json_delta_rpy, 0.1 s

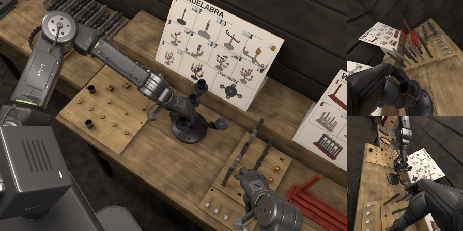R 471 -227 324, 0 0 -100, 44 90 0, 81, tips 13 -10 103, 18 89 104, 3 89 105, -11 90 102, -24 88 86. L 511 87 202, -2 1 -100, -74 67 2, 37, tips 13 -15 105, 20 -65 105, 5 -64 105, -9 -35 52, -18 -33 47. Base. Camera 188 -290 1190, 28 37 -89, 80 -59 1

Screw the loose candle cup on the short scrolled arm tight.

{"right": {"position": {"x": 0.0, "y": 0.7, "z": 0.1}}, "left": {"rotation": {"roll": -0.1, "pitch": 0.0, "yaw": 12.2}, "grip": 0.45}}
